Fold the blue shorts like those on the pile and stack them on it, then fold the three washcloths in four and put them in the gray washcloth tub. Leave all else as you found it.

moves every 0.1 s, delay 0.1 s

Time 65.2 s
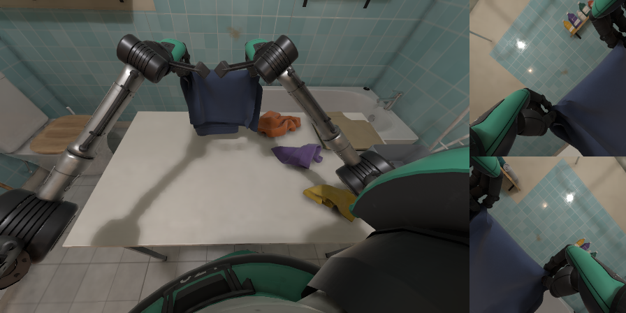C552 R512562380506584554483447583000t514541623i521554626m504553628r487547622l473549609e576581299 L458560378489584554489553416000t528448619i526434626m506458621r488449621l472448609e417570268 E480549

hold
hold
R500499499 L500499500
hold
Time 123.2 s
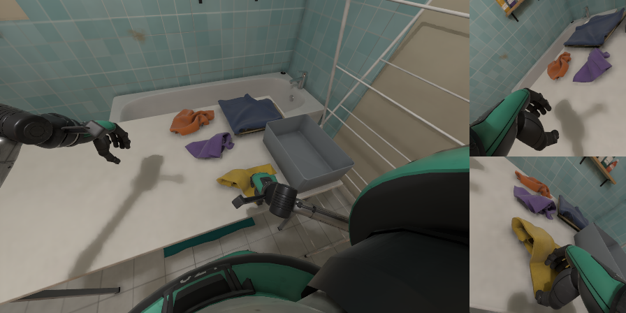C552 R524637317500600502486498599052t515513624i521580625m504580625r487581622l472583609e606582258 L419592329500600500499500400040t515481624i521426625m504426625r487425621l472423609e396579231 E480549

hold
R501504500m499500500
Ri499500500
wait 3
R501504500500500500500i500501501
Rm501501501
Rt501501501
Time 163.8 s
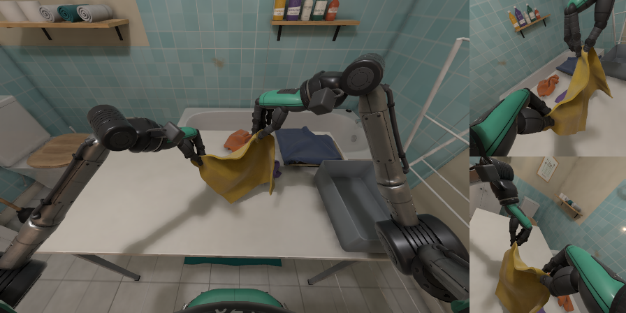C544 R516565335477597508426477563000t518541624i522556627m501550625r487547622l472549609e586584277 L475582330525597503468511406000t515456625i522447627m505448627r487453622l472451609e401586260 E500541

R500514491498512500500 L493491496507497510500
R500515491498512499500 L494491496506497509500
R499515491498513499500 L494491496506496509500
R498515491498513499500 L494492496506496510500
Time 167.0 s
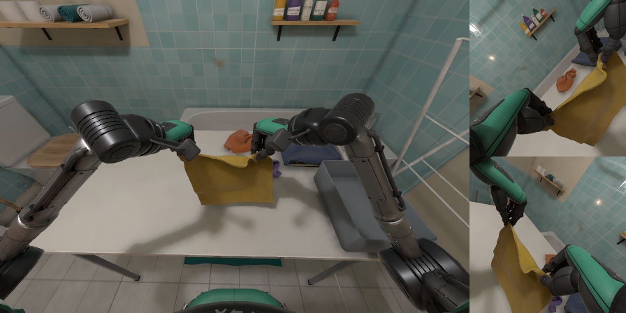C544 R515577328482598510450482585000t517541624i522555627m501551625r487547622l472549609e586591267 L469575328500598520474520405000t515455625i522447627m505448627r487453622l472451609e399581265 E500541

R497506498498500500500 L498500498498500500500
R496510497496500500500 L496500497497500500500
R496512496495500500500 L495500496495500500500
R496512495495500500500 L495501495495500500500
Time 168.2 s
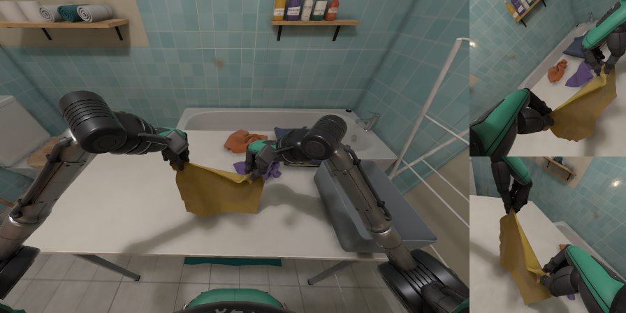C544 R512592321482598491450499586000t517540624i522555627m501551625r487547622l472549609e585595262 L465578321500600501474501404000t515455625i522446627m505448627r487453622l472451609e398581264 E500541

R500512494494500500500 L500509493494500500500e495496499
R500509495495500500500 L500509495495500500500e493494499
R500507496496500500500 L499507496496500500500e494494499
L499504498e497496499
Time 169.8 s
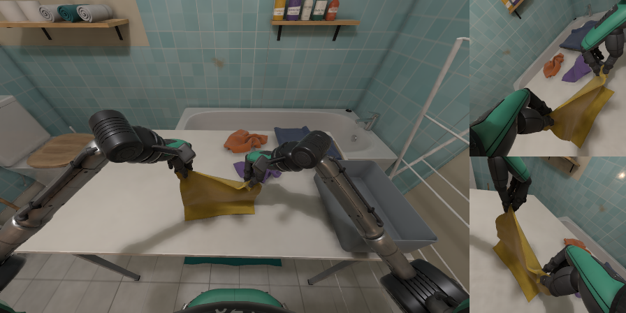C544 R512603325483598488450501587000t517540624i522555627m501551625r487547622l472549609e585597259 L465589324499600499474498403000t515455625i522446627m505448627r487453622l472451609e396580261 E500541

R500514514504500500500 L499514514504500500500
R500513514504500500500 L500513514504500499500
R500513514503500500500 L500514514503500499500
R500513515503500500500 L500514514503500500500
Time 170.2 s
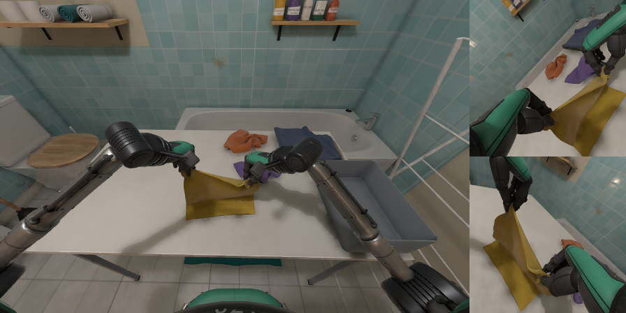C544 R512609331482598494450497587000t517540624i522555627m501551625r487547622l472549609e585597258 L465595331500600504474504403000t515455625i522447627m505448627r487453622l472451609e396581259 E500541

R501513515504500500500 L500513514504500500500
R501513515504500500500 L500513514504500500500
R500513514503501500500 L500514514503500500500
R500513515503501500500 L500514515503500500500
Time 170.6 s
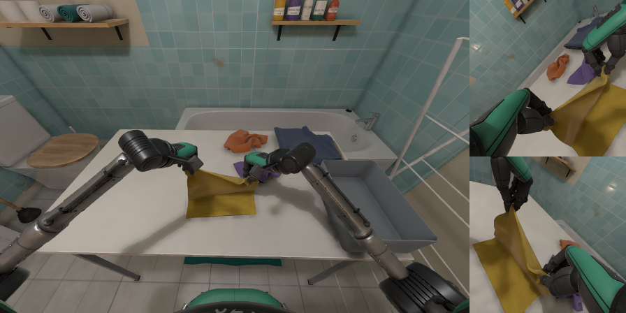C544 R512615337482598498450493586000t517541624i522555627m501551625r487547622l472549609e585598258 L465601337499600508474508404000t515455625i522447627m505448627r487453622l472451609e397583258 E500541

R501513515503500500500 L500513515503500500500
R501513515 L500513514503500499500
R500513514502500500500 L500513514503500499500
R500511511502500500500 L500511511502500500500
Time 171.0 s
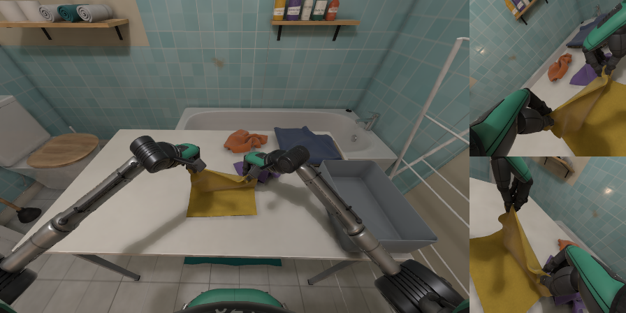C544 R512621344482598501450490586000t517541624i522555627m501551625r487547622l472549609e583598259 L465607344500599512474511404000t515455625i522447627m505448627r487453622l472451609e399585258 E500541

R500507508502500500500 L500507508
R500503504 L500503504501500500500
hold
R500500500
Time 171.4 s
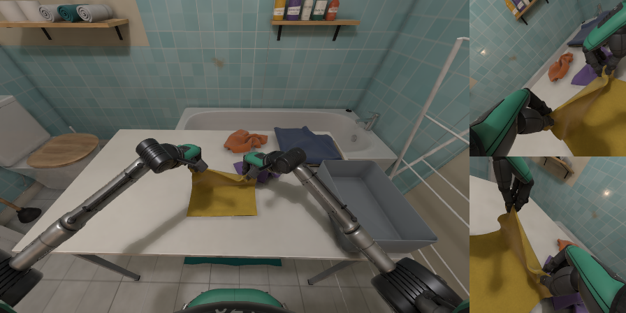C544 R512623347482598503450488586000t517541624i522555627m501551625r487547622l472549609e582598259 L465610347499599513474513404000t515455625i522447627m505448627r487453622l472451609e400586259 E500541

hold
hold
R499500498501501500500 L498501497502500500500
R497501495502501500500 L496503493504500499500
R495503492503500500500 L494505488506500499500
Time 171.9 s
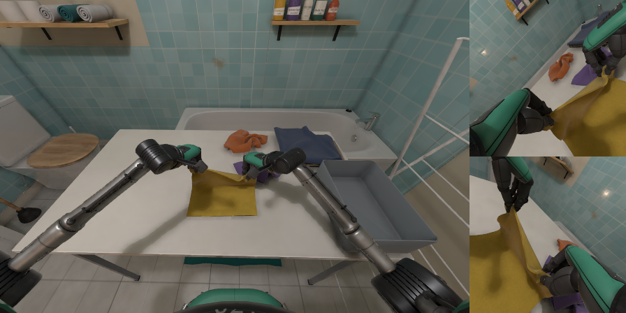C544 R512624347482598504450488586000t517541624i522555627m501551625r487547622l472549609e582598259 L465610346500599514474514404000t515455625i522447627m505448627r487453622l472451609e399586258 E500541

R495505490504500500500 L493507484507500499500
R496505490504500500500 L494508484507500500500
R496505490503500500500 L496510484506500500500
R497506490502500500500 L497511485505500500500
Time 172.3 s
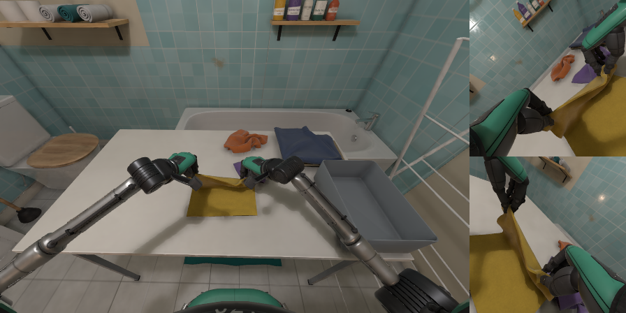C544 R510625343482598509450483585000t517541624i522555627m501551625r487547622l472549609e582600255 L462613341500597524474523406000t515455625i522446627m505448627r487453622l472451609e395585249 E500541

R498506490502500500500 L497512485505500500500
R498507490502500500500 L497512485505500500500
R498507491502500500500 L497513486504500500500
R498508491502500500500 L498513487504500500500
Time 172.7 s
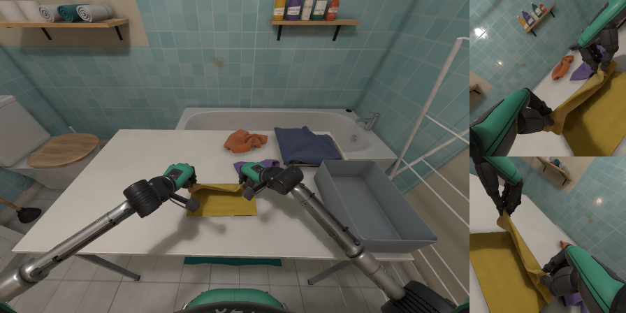C544 R508628339482598512450480585000t517541624i522556627m501551625r487547622l472549609e583601250 L461618335500595531474530408000t515455625i522447627m505448627r487453622l472451609e392585240 E500541

R499507492 L499514488505499500500
R499507492502500500500 L499515488505499500500
R499508493 L499515489504500500500
R499509493502500500500 L498515489504500500500
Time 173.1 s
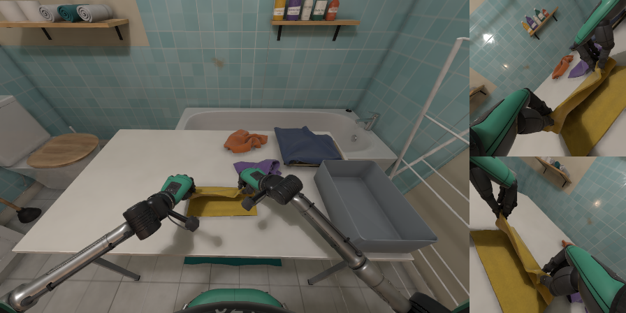C544 R508631335482597515450478584000t517541624i522556627m501551625r487547622l472549609e584602244 L460625329500592538475537411000t515455625i522447627m505448627r487453622l472451609e392585230 E500541

R499509493 L499516490504500500500e501500485
R499509493502501500500 L499516490504500500500e503502485
R500508494 L499516491504500500500e506504484
R500507495501500500500 L500514493503500500500
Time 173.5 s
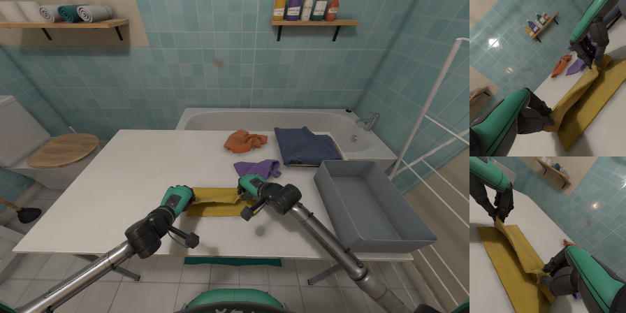C544 R507636332482597518451475584000t517541624i522556627m501551625r487547622l472549609e584603240 L460632325500590543474542413000t515455625i522447627m505448627r487453622l472451609e393587223 E500541

R500505498 L500509496503500500500
R500504499501500500500 L500506498
hold
hold
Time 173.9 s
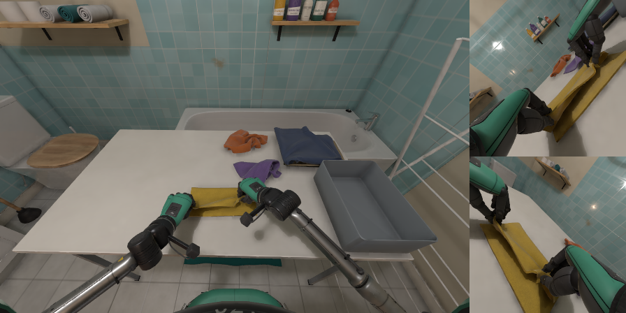C544 R507637331482596519451474583000t517541624i522556627m501551625r487547622l472549609e584603239 L460635324500589546474545414000t515455625i522447627m505448627r487453622l472451609e395588220 E500541

hold
R501500499t504539476l500501500 L499499498t507456473i496529485
R502499497t502526487i498481492m503496497r499507501l498507502 L499499497t504471485i497517492m499506495r499492501l498493501
R503499496t499499498i499503498m502513500r498521502l497517502 L499498495t501502498i499493500m498487500r499483502l498482502
R504499495t498478501i499520499m501523501r500527500l500528500 L498498494t501523500i500479499m499478500r500475501l499474501
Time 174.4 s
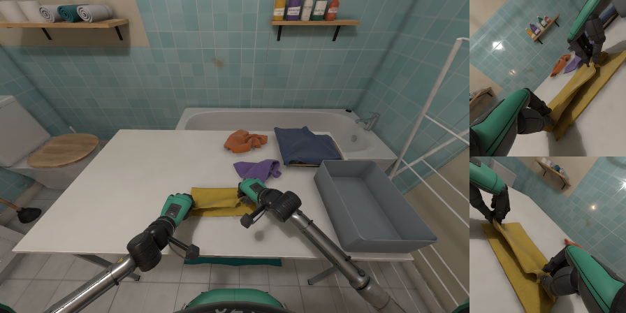C544 R507637331482596519451474583000t517541624i522556627m502551625r487548622l472551609e584603238 L460635323500589546474544414000t514455625i521446627m505448626r487452622l472450609e394587220 E500541

R504498494t497473501i499522498m501524500r501518499l501522499 L497498493t502529500i501479499m501482499r500476500l502476499
R503498494t498474501i499520498r502509498 L498498494t501529500i500481498m501485499r501486498
R502499495t499490500i500507499r501506499l502506499 L498498495t500513499i500492499m500493499r501493499
R502499497t500499500i500501500m500501500 L499499496t500503500i500498500
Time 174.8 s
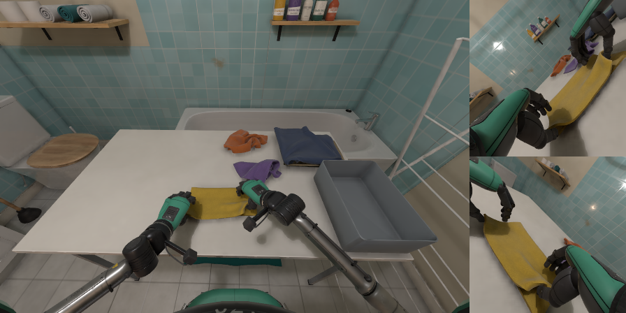C544 R509637328482596519451474583045t515517624i521577625m504577625r487573622l471577610e586602236 L459634320500589546474545414041t515481625i521424626m504426626r487424622l472421610e393586218 E500541

R501499498
hold
Ri500499500
hold
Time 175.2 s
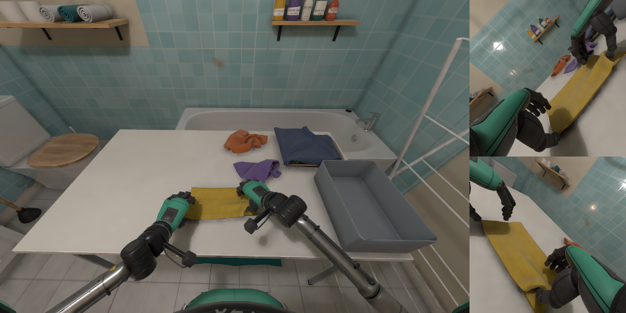C544 R509636327482596519451474583047t515516624i521578625m504578625r488578622l473580609e587602236 L459634319500589546474545414047t515484625i521422625m504422625r488422622l472420609e393585217 E500541

R500499500
R501494499 L499495499
R501488498 L499488497
R502481496 L498481495
R502476495 L498477495
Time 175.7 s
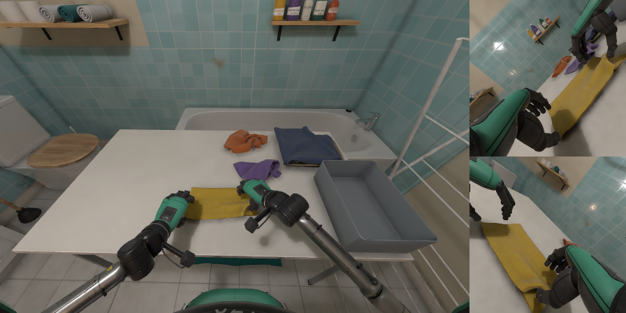C544 R510633327482596519451474583047t515516624i521578625m504578625r488578622l473580609e587602236 L458631318500589546474545414047t515484625i521422625m504422625r488422622l472420609e392584217 E500541

R502479495 L499480496
R502485497 L499485497
R501492499 L499492498
hold
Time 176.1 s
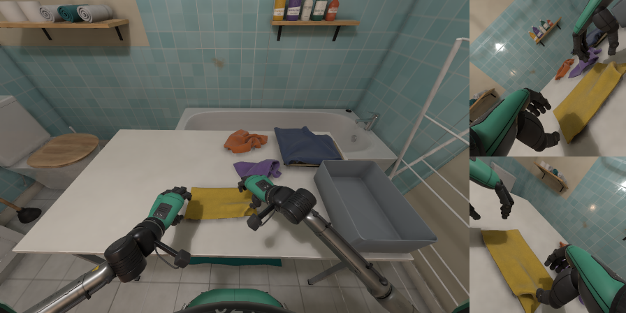C544 R511625325482596519451474583047t515516624i521578625m504578625r488578622l473580609e589601236 L458623317500589546474545414047t515484625i521422625m504422625r488422622l472420609e388580217 E500541

hold
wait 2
R497499502499497499500t500497500i500503500m500503500r500503500l500502500 L495496502497501500500
R493499504497493497500 L490492503494502500500
R489500506495490495500t500498500m500502500 L484489505491503501500
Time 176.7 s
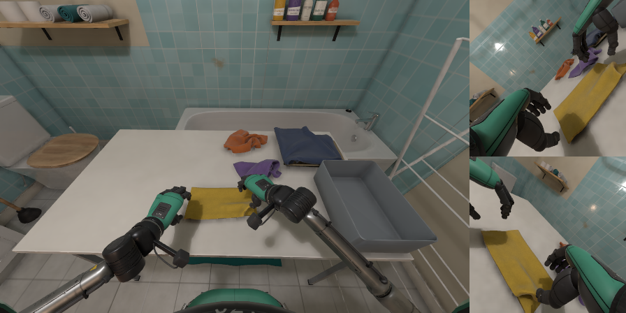C544 R510625325482597518449475582048t515515624i521578625m504578625r488578622l473581609e589601237 L457622317500589545474543414047t515484625i521422625m504422625r488422622l472420609e386578218 E500541

R485500507494487495500 L481486507489504501500
R484499508494485495500 L479485507487505501500
R485499507494485495500 L480485507487505501500
R486499506493486495500 L481486508487504501500
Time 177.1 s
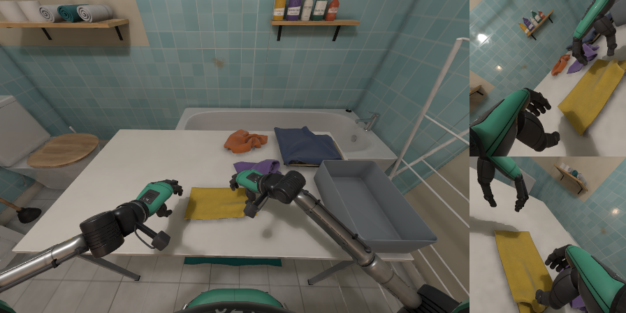C544 R504625328488599506431487572052t515514624i521580625m504580625r488581622l473582609e586598254 L448616319501596528467527409047t515484625i521422625m504422625r488422622l472420609e375556231 E500541

R486499506493486495500 L481486508487504501500
R486499505494485495500 L481488508487504501500
R486499504494485495500 L482489509488505501500
R487499504496485496500 L484490508489505501500
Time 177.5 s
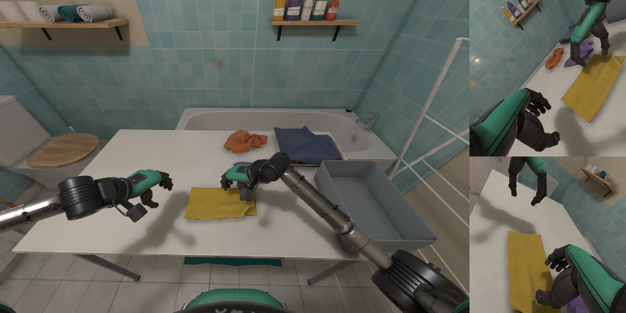C544 R499625330495600496419498558052t515514624i521580625m504580625r488581622l473582609e582596264 L441612322501599512462511408047t515484625i521422625m504422625r488422622l472420609e373545236 E500541

R488500503498485497500 L484491508492505500500
R489503502500485499500 L485492507496506500500
R489505502503484501500 L485492507499506500500
R490508501504484501500 L485493508500506500500
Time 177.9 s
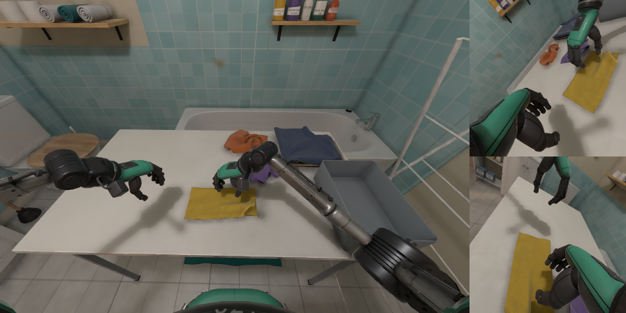C544 R494626331501600491408504538052t515514624i521580625m504580625r488581622l473582609e576593272 L434608325500600500455500411047t515484625i521422625m504422625r488422622l472420609e373543237 E500541

R490510501504484501500 L485494509500506500500
R490512501503484501500 L486494510500506500500
R491513500503484502500 L487495509500505500500
R493511500503487502500 L489497507500504500500
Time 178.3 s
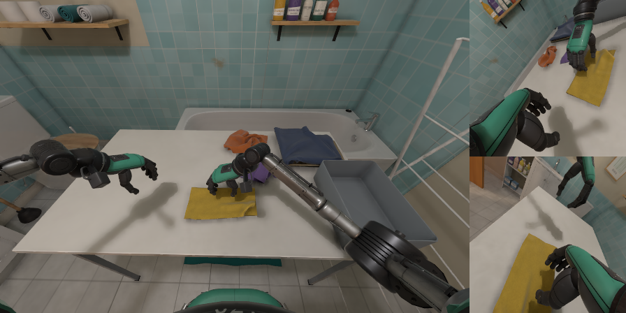C544 R490630332501600497401501515052t515514624i521580625m504580625r488581622l473582609e572592275 L428605329500600500447500415047t515484625i521422625m504422625r488422622l472420609e372540237 E500541

R496508500502491501500 L493498505500503500500
R497503500501495500500 L497499503500502500500
R499501500
hold
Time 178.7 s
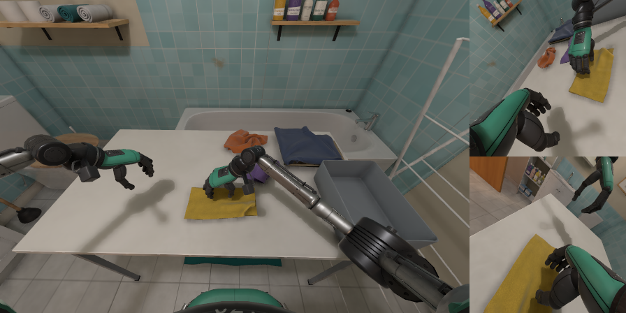C544 R487634332499600500400499500052t515514624i521580625m504580625r488581622l473582609e570591277 L424604331500600500443500418047t515484625i521422625m504422625r488422622l472420609e373543237 E500541

hold
R500502499
R500506498
R499510497
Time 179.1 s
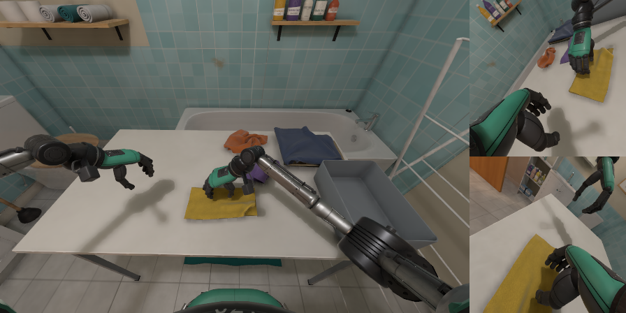C544 R487634332499600500400499500052t515514624i521580625m504580625r488581622l473582609e570591277 L424604331500600500443500418047t515484625i521422625m504422625r488422622l472420609e373543238 E500541

R499512496
R499511496
R499508497
hold
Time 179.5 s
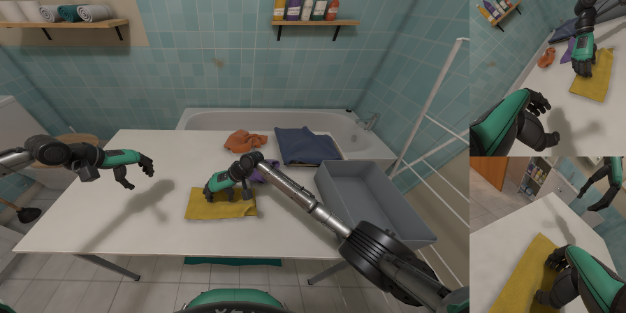C544 R487639330500600500400500500052t515514624i521580625m504580625r488581622l473582609e570593275 L424604331500600500443500418047t515484625i521422625m504422625r488422622l472420609e373543238 E500541

hold
hold
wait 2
R500502500
R500503500
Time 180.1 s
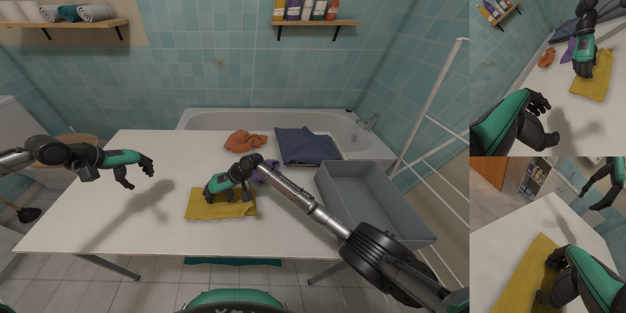C544 R487640330500600500400500500052t515514624i521580625m504580625r488581622l473582609e569593275 L424604331500600500443500418047t515484625i521422625m504422625r488422622l472420609e373543238 E500541

R500504500
R500504500
R500504500
R500504500
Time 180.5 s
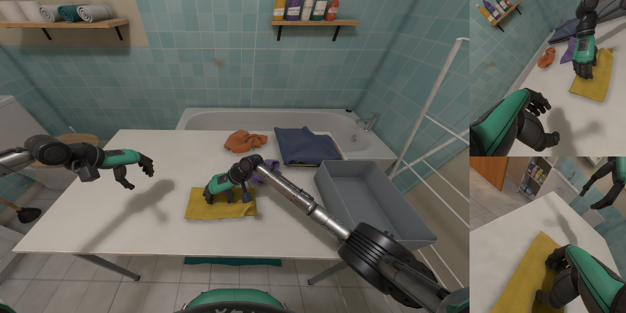C544 R487641330499600500400499500052t515513624i521580625m504580625r488581622l473582609e569593275 L424604331500600500443500418047t515484625i521422625m504422625r488422622l472420609e373543238 E500541

R501504500
R501504500
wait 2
Rt500506500i500495500m500495500r500495500l500496500
hold
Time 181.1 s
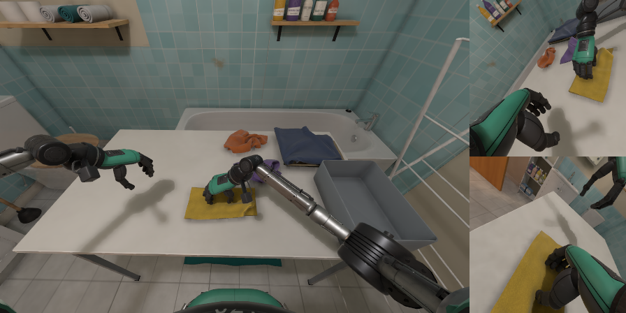C544 R487641330499600500400499500051t515514624i521580625m504579625r488580622l473581609e569593275 L424604331500600500443500418047t515484625i521422625m504422625r488422622l472420609e373543238 E500541

R501504500500500500500m500495500r500495500l500496500
R501505500t500505500i500496500m500495500r500495500l500496500
Ri500496500m500495500r500495500l500496500
Rt500504500i500496500m500495500r500495500l500496500
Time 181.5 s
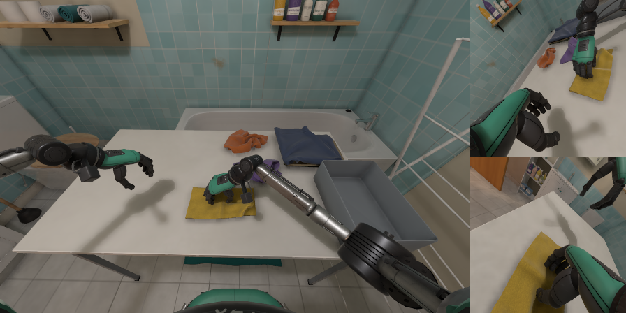C544 R486641330499600501400499500043t515517624i521575625m504574625r488574622l473576609e569593275 L424604331500600500443500418047t515484625i521422625m504422625r488422622l472420609e373543238 E500541

Rt500505500i500496500m500495500r500495500l500495500
Ri500496500m500495500r500495500
Rt500505500i500496500m500496500r500495500l500495500
R501504499t500506500i500496500m500496500r500495500l500495500
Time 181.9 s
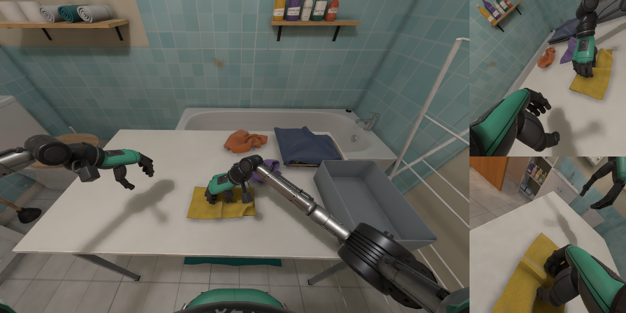C544 R486641331499600501400499500036t515519625i521570625m504568625r488567622l473571609e569593275 L424604331500600500443500418047t515484625i521422625m504422625r488422622l472420609e373543238 E500541

Rt500506500i500496500m500496500r500495500l500495500
Rt500506499i500496500m500496500r500495500l500495500
Rt501507499i500496500m500496500r500495500l500495500
R501505500t501506500i500496500m500496500r500495500l500495500
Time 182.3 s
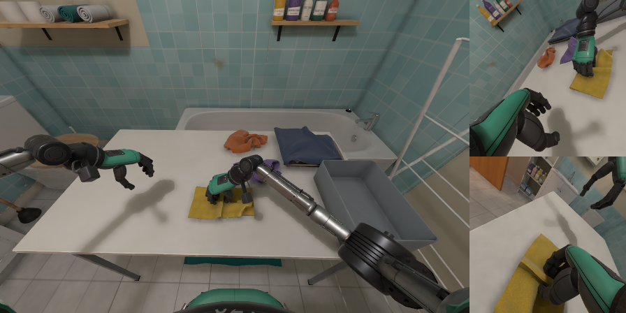C544 R487641330499600501400499500027t514524624i521566625m504564625r488561622l473565609e569593275 L424604331500600500443500418047t515484625i521422625m504422625r488422622l472420609e373543238 E500541

Ri500496500m500496500r500495500l500495500
Rt500505500i500496500m500496500r500495500l500495500
Rt500507499i500496500m500496500r500494500l500495500
Rt500507499i500496500m500496500r500494500l500495500
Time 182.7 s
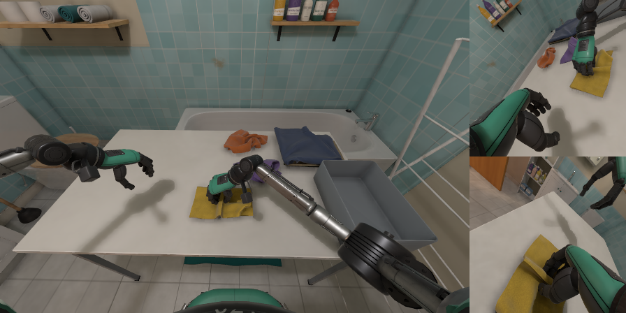C544 R486641331499600501400499500019t515527625i521562625m504560625r487555622l472558609e569593275 L424604331500600500443500418047t515484625i521422625m504422625r488422622l472420609e373543238 E500541

Rt500507499i500495500m500496500r500494500l500495500
Rt501502500i500495500m500496500r500494499l500494500
Ri500495500m500496500l500495500
Ri500494500m500496501
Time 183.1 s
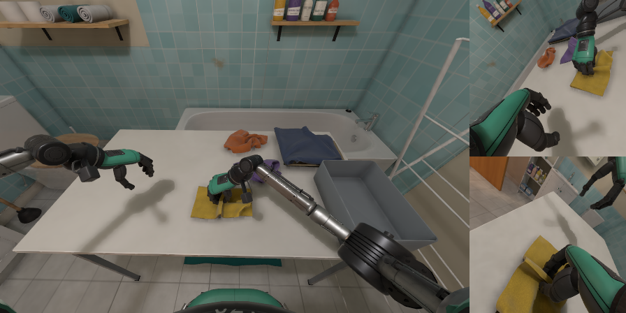C544 R486641331499600501400499500013t515528625i521557626m504555625r487549622l472552610e569593275 L424604331500600500443500418047t515484625i521422625m504422625r488422622l472420609e373543238 E500541

Ri500494500m500496501
Ri500493499m500495500
R502506499i500493498m500494499
Rt500515497i500493497m500497498
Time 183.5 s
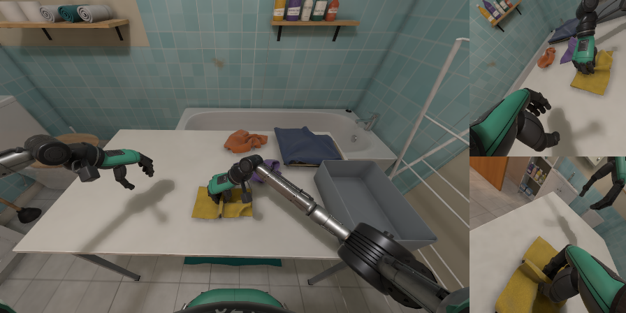C544 R486641331499600501400499500009t515527625i521551626m504551626r487547621l472549609e569593275 L424604331500600500443500418047t515484625i521422625m504422625r488422622l472420609e373543238 E500541

Rt502532489i499485494m501493496
Rt505545479i498478489m501490494
Rt506547475i497475487m501488493
Rm502487493
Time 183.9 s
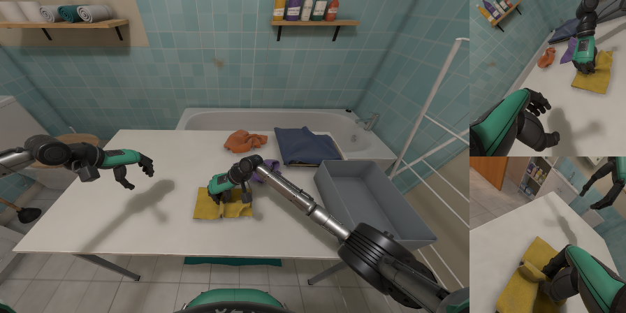C544 R486641330499600501400499500004t516531625i521550626m504550625r487547621l472549609e569593275 L424604331500600500443500418047t515484625i521422625m504422625r488422622l472420609e373543238 E500541

Rt506546475i497475486
R500500500500500500500m499487493
R500501500t506546475i497474486m502486493
R501504500
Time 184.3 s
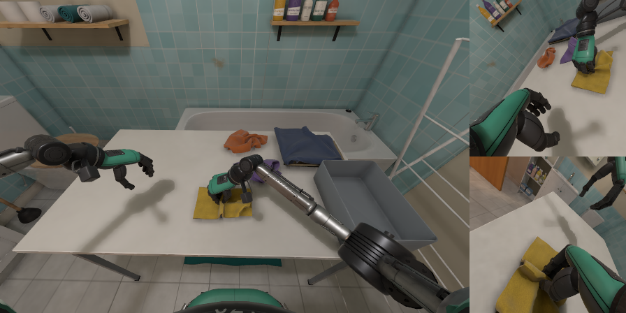C544 R486641331499600501400499500004t516532624i521551626m504550625r487547621l472549609e569593275 L424604331500600500443500418047t515484625i521422625m504422625r488422622l472420609e373543238 E500541

hold
R501504499
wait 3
R501498499
R501491499499500499500
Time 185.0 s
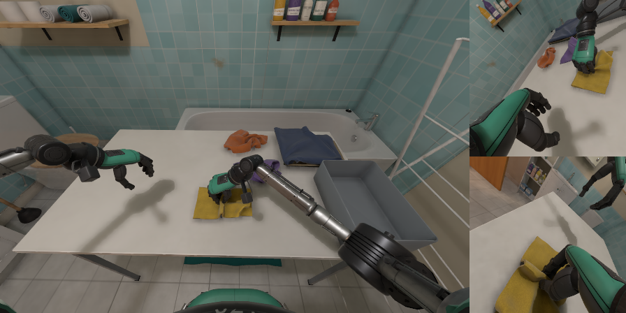C544 R486641331499600501400499500003t516532625i521551626m505550626r487547621l472549609e569593274 L424604331500600500443500418047t515484625i521422625m504422625r488422622l472420609e373543238 E500541

R501482499
R501475499499501500500t505546475
R500472500
R500471500
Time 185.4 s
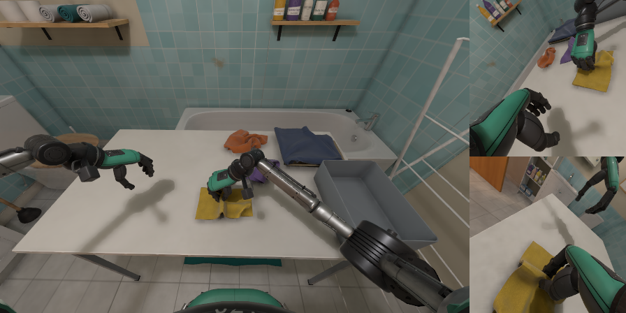C544 R487633330499600500400499501003t516533625i522551626m505550626r487547621l472549609e571591276 L424604331500600500443500418047t515484625i521422625m504422625r488422622l472420609e373543237 E500541

R501471500499501499500m500485492
R501470501499502499500i496472485
R502470501500503499500
R502470500500503500500
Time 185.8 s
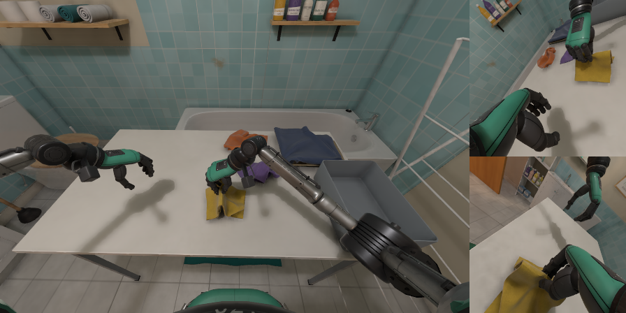C544 R487622330500600499400500502003t516533625i522551626m504550626r487547621l472549609e571589279 L424604331500600500443500418047t515484625i521422625m504422625r488422622l472420609e373543238 E500541

R503472500500503500500
R504474501500503499500
R505476501500506499500
R506478501500510500500
